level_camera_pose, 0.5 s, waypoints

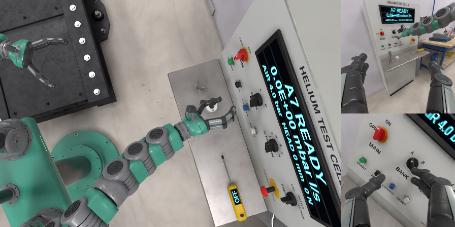R 170 828 91, 85 16 50, 47 -65 -59, 55, tips 0 -36 145, 12 36 147, -12 35 147. L -379 836 235, 96 7 -26, -27 13 -95, 126, tips 0 75 145, 12 -74 147, -12 -74 147. Camera 2007, 0 100 8, 100 0 0
R543707273585516550547435441055t500500500i500500500m500500500 L405709309596507474473513405126t500500500i500500500m500500500

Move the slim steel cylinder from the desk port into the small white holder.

R528734284558556560580478444062t500497500i500504500m500503500 L405709309596507474474513404126
